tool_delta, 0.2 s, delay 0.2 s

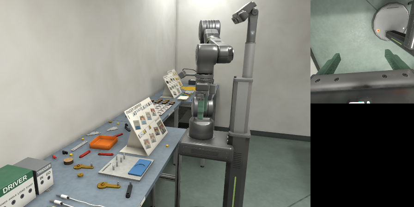R 187 256 894, 0 100 0, 31 0 95, 110. Base. Camera 644, 0 24 97, 100 0 0

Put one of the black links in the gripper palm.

R501500500500500500500 B520519494
